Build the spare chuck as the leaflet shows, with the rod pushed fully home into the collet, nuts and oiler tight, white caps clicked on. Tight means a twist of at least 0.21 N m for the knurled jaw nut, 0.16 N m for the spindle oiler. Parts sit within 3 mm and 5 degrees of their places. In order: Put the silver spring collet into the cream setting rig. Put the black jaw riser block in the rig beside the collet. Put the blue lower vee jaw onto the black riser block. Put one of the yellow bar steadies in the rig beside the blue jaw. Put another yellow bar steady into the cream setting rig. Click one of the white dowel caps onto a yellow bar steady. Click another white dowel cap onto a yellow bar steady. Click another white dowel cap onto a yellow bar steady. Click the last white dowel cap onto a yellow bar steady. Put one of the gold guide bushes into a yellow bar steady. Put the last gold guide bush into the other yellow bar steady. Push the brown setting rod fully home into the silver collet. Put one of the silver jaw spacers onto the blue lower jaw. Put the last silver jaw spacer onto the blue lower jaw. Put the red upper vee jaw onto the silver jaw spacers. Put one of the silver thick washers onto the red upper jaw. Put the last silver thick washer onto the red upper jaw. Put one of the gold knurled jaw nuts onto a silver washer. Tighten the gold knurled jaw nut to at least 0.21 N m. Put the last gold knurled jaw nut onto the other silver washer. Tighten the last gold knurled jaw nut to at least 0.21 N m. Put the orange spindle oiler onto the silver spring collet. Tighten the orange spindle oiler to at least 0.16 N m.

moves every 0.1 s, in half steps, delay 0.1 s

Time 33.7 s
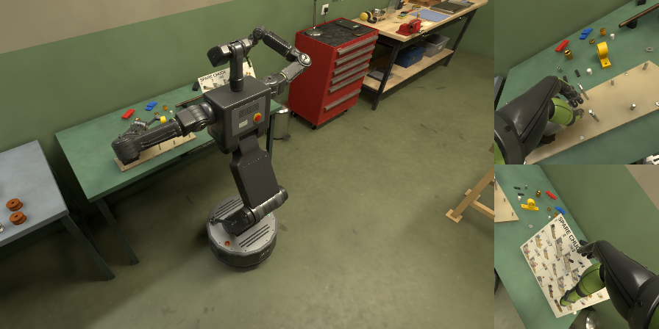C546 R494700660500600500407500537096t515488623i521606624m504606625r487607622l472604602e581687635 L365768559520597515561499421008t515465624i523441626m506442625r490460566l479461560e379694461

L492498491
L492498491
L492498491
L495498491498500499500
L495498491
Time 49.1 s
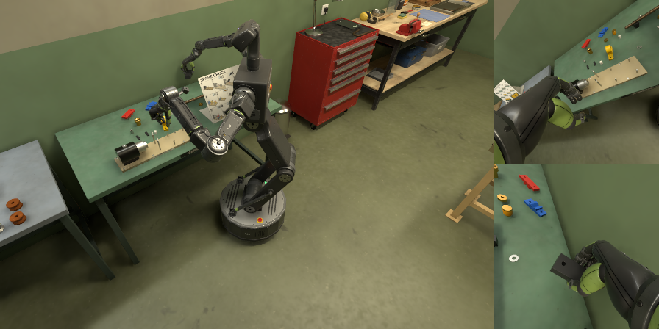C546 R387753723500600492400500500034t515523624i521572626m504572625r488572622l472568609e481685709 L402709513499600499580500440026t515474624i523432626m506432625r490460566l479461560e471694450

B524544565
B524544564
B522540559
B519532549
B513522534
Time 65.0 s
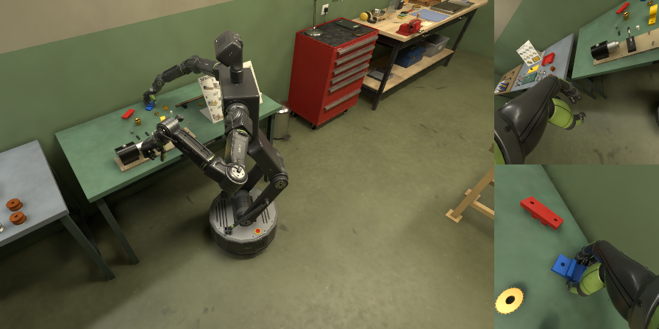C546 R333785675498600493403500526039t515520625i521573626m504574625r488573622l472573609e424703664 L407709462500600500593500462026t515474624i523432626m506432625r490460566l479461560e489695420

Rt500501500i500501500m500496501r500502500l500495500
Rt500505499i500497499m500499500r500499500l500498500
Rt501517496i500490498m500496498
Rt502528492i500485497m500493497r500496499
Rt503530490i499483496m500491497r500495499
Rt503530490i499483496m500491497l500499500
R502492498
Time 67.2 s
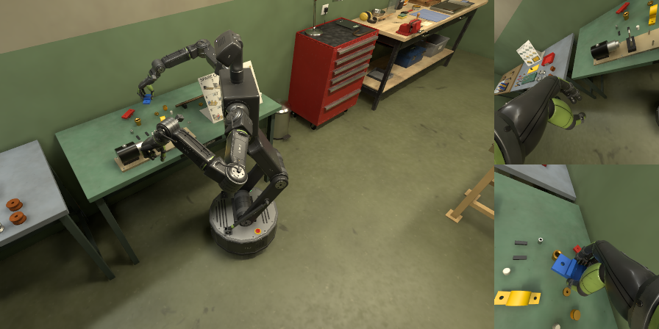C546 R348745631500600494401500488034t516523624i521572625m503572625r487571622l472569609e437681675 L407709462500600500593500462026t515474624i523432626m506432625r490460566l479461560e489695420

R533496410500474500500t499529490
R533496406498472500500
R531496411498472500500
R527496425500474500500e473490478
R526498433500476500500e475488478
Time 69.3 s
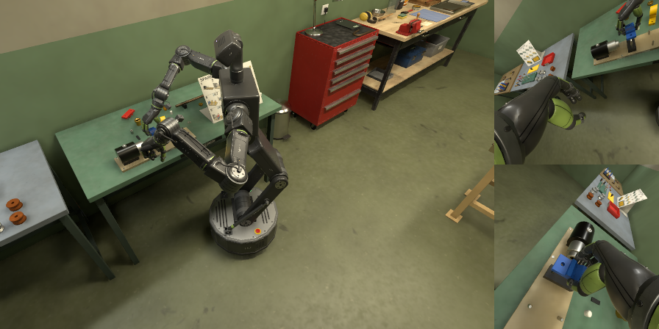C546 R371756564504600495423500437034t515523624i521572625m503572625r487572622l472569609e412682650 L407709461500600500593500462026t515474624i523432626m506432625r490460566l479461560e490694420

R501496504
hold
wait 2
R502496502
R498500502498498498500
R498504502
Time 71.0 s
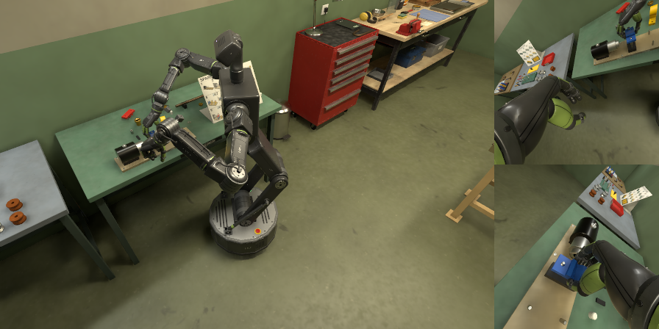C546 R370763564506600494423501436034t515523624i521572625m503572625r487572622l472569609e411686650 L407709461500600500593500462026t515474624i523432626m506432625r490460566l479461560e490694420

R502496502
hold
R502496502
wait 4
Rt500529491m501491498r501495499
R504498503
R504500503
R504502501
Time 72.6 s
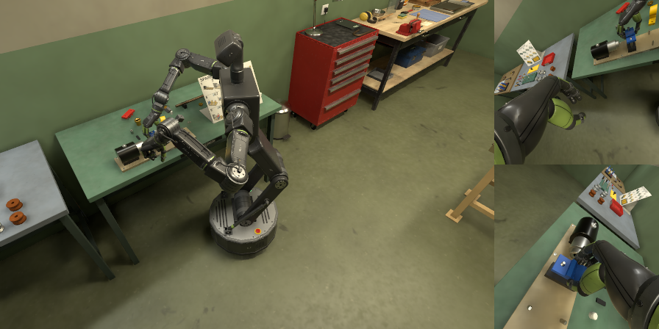C546 R370763564506600494423500436034t515522624i521571625m504572625r488572622l472569609e411686650 L407709461500600500593500462026t515474624i523432626m506432625r490460566l479461560e489694420

hold
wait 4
R502498500
R502502500
R502504500
R502508502t502530490i499484496m501491497
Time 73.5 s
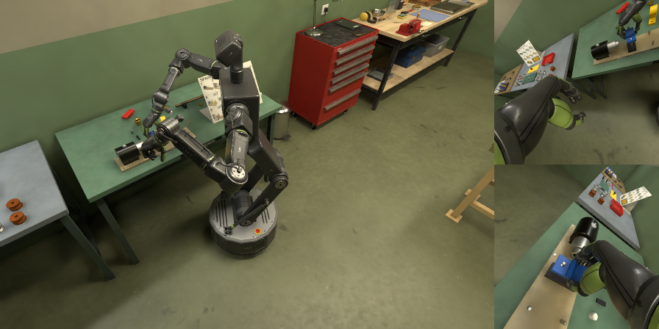C546 R370763564505600494423500436034t514522624i521571625m504572625r488572622l472569609e411686649 L408709462500600500593500462026t515474624i523432626m506432625r490460566l479461560e490694420

R502510502
R502496502
hold
hold
hold
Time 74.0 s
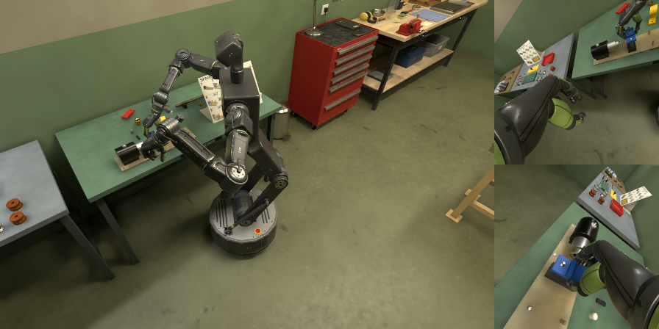C546 R370763564506600494423501436034t515522624i521571625m505572625r488572622l472569609e411686650 L407709461500600500593500462026t515474624i523432626m506432625r490460566l479461560e489694420

hold
hold
hold
R504498503
R506496503
R503496505500498500500
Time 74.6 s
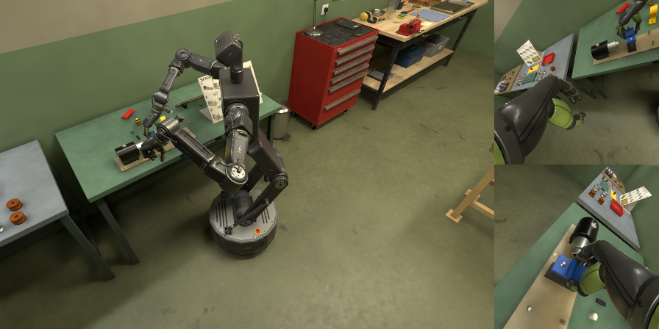C546 R370763564506600494423500436034t515523624i521572625m505572625r488572622l472569609e411686650 L407709461500600500593500462026t515474624i523432626m506432625r490460566l479461560e490694420

R501496504
R500496502500500500500
R500498502500504500500
R500498500
R500498498500498500500
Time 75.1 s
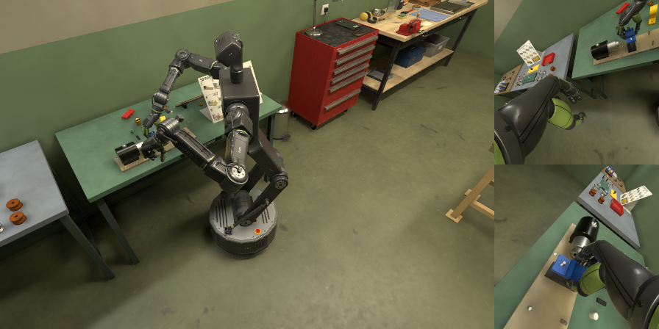C546 R370764564506600494422501437034t515523624i521572625m505572625r488572622l472569609e411687649 L408709461500600500593500462026t515474624i523432626m506432625r490460566l479461560e490694420

R502496498
R504496499500496502500
R506496501500500502500
R506498503500504500500
R506498503
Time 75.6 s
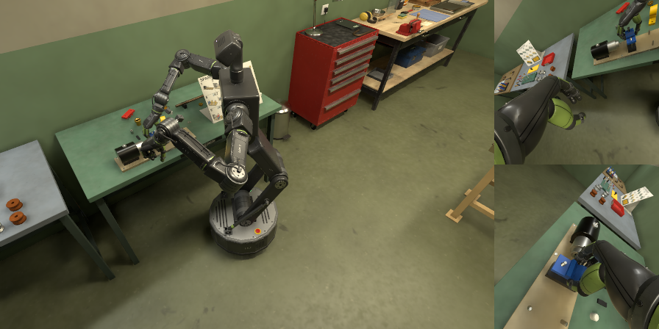C546 R370764564506600494423501436034t515523624i521572625m505572625r488572622l472569609e411687649 L407709462500600500593500462026t515474624i523432626m506432625r490460566l479461560e490694420

R503498505500500500500
R501500504500498500500t503530491r501494498
R501500506500496500500
R499498504500500500500
R500496502500506500500
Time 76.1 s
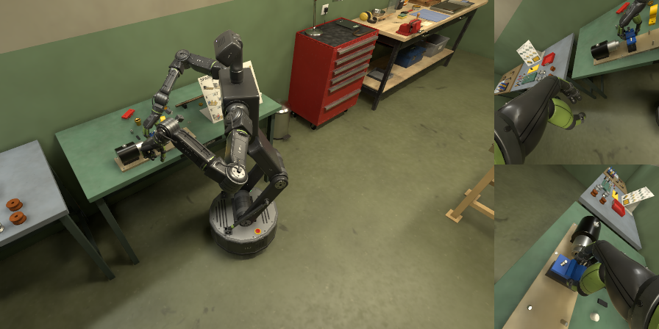C546 R370765564506600494424501436034t516523624i521572625m505572625r488571621l472569609e411687649 L407709461500600500593500462026t515474624i523432626m506432625r490460566l479461560e490694420

R502496500500504500500i499483496r500496499
R504498501500498500500
hold
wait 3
R504492501
R502490502
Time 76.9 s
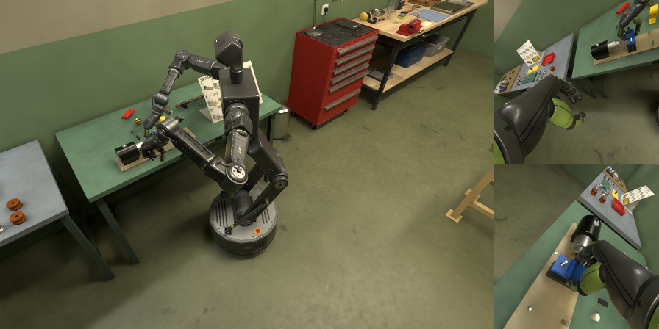C546 R370765564506600495423501436034t515523624i520572625m505572625r488572621l472569609e411688649 L407709461500600500593500462026t515474624i523432626m506432625r490460566l479461560e490694420

R502492502
hold
hold
R502512502
R502530502
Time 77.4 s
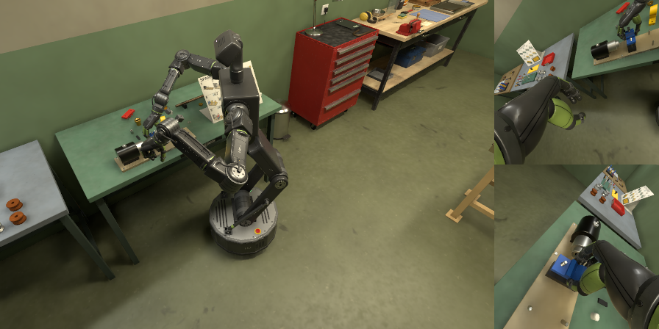C546 R370766564506600494423501436034t515523624i520572625m505572625r488571621l472569609e411688649 L408709461500600500593500462026t515474624i523432626m506432625r490460566l479461560e490694420

R502538500
R502532502
R502520502
R502512502
hold
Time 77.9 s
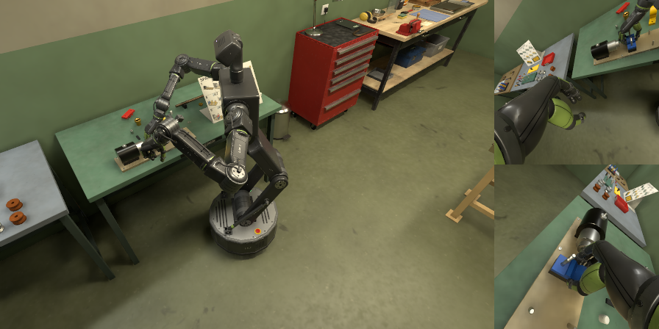C546 R370774564506600494423501436034t515523624i520572625m505572625r488571621l472569609e410694648 L407709461500600500593500462026t515474624i523432626m506432625r490460566l479461560e490694420

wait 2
R504500501t501523494i500487497m499493498r500497499
Rt500508498i500496499m500498499r500499500
Rt500499500i500501500m500501500r500501500l500501500
Rt500497500i500503500m501503500r500503500l500504500
Rt500495500i500505500m501505500r500505500l500506500
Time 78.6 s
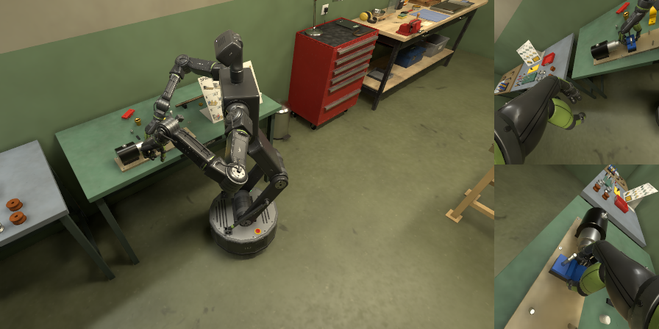C546 R370775564506600494423501436038t515520624i520574625m504573625r488573621l472570609e410694648 L407709462500600500593500462026t515474624i523432626m506432625r490460566l479461560e490694420

Rt500492500i500506500m500508500r500507500l500510500
Rt500495500i501504500m500508500r500504500
Rt500499500i501500500m500508500r500501500
R498492500m500507500
R496466499
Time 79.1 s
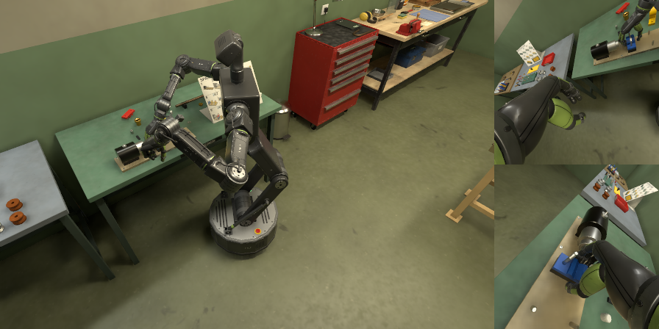C546 R371775564506600494423501436048t515515624i521578625m504579625r488578621l472580609e410694648 L408709462500600500593500462026t515474624i523432626m506432625r490460566l479461560e489694420

R496436497m499506500e501456504 Le498502500
R502422502m499501500e503446505
R505416509m500496500
R512416532m500494500
R516422555502500502500
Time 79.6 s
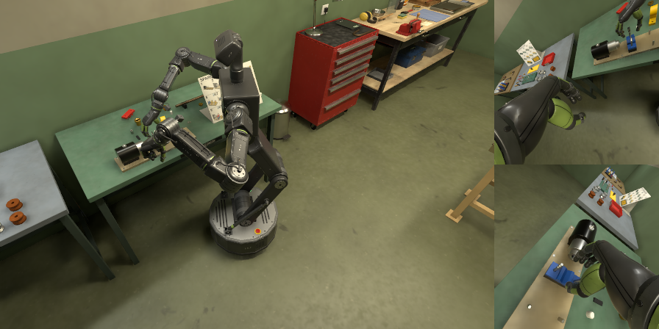C546 R371755566506600494423501436048t515516624i521578625m504581625r488578621l472580609e414682653 L407709461500600500593500462026t515474624i523432626m506432625r490460566l479461560e490693420

R520424570502502502500
R522426574502502500500
R522428576502502500500
R524428576502500502500e567484554
R523430578504500503500
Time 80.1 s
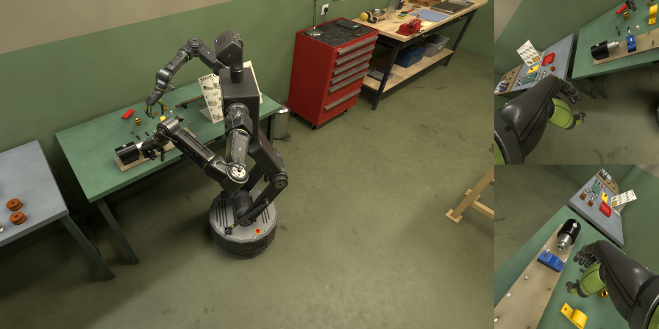C546 R376735586503600496422500437047t515516624i521578625m504578625r488578621l472580609e431676670 L408709462500600500593500462026t515474624i523432626m506432625r490460566l479461560e490694420

R523434580
R524438584502502500500
R524440586504502501500
R524440586504502501500
R524444584504502503500
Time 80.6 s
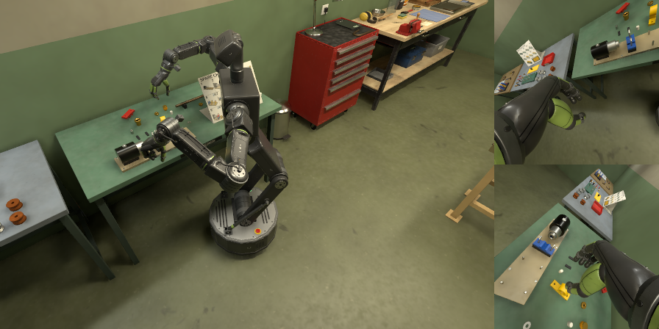C546 R383718608501600498421500438047t515516624i521578625m504578625r488578621l472580609e450680681 L408709462500600500593500462026t515474624i523432626m506432625r490460566l479461560e490694420

R522452572
R516464557
R508480531
R503492510
hold
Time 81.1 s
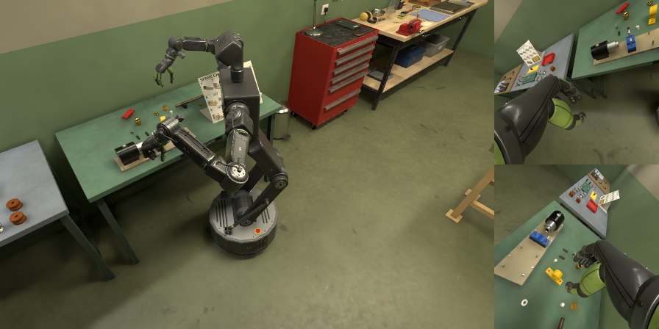C546 R386710621500600499421500439047t515516624i521578625m504578625r488578621l472580609e458684684 L408709462500600500593500462026t515474624i523432626m506432625r490460566l479461560e489694420

hold
B500500499
B497497490
B491492475
B485487458
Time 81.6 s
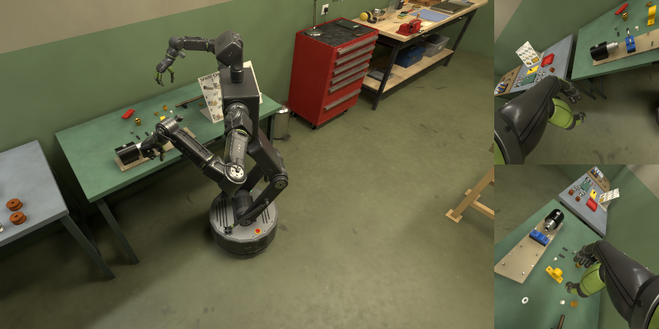C546 R389710625501600500419501442047t515516624i521578625m504578625r488578621l472580609e464684687 L405710465500600500591500459026t515474624i523432626m506432625r490460566l479461560e486694422

B480484446
B478482438
B477481436
B478482439
B482485448
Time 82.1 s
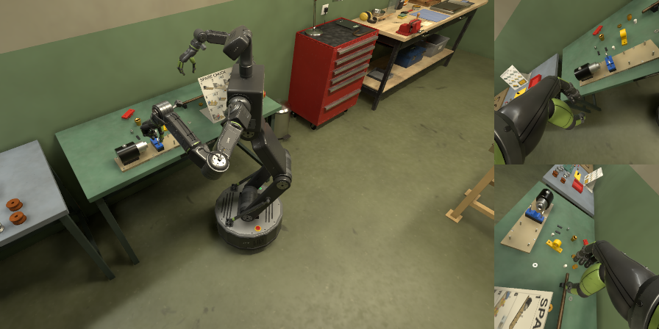C546 R420710659500600499408500461047t515516624i521578625m504578625r488578621l472580609e505684702 L400709500500600499580500440026t515474624i523432626m506432625r490460566l479461560e468694438

R499498494502500500500 B487489462
B493494480
hold
hold
hold
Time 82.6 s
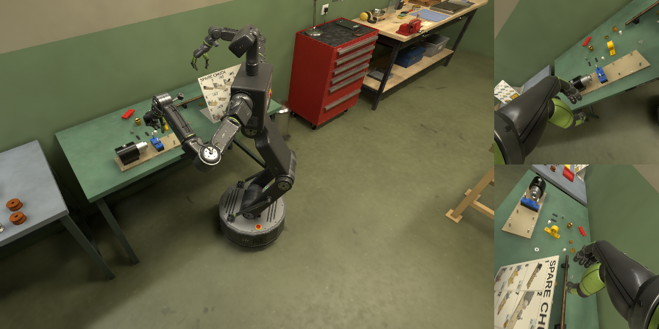C546 R430710667500600500405500468047t515516624i521578625m504578625r488578621l472580609e519684704 L399709510500600500575500434026t515474624i523432626m506432625r490460566l479461560e462694444

hold
hold
hold
hold
hold
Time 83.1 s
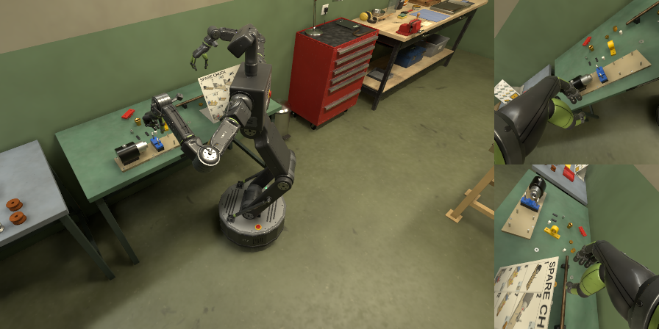C546 R430710668500600500405500468047t515516624i521578625m504578625r488578621l472580609e519684704 L399709510500600500575500434026t515474624i523432626m506432625r490460566l479461560e462694444

R500498498
hold
L497504517500502500500t500512500i500489500m500489500
L490516545500506500500t500521500i500479500m500479500
L481528571500508500500
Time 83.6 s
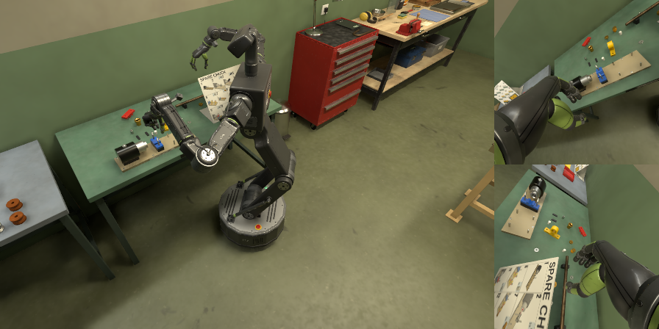C546 R430710667500600500405500468047t515516624i521578625m504578625r488578621l472580609e519684704 L397711515500600500574500432048t514484625i523421626m506421626r490460566l479461560e457697446

L475536589500510500500
L472538597500510500500
L474536597500510502500
L476538596500510502500
L474538597500510502500
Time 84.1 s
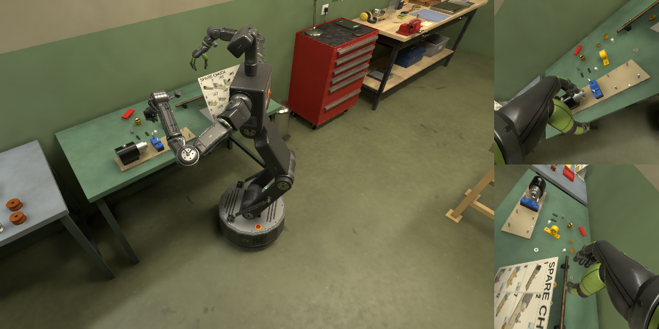C546 R430711667500600500405500468047t515516624i521578625m504578625r488578621l472580609e519684704 L390722541500600499567499425068t514495624i523412626m506412625r490460566l479461560e437709463

L474540597502512500500
L474542595502512500500
L473544593502510502500
L473544593500510502500
L473546593500510502500
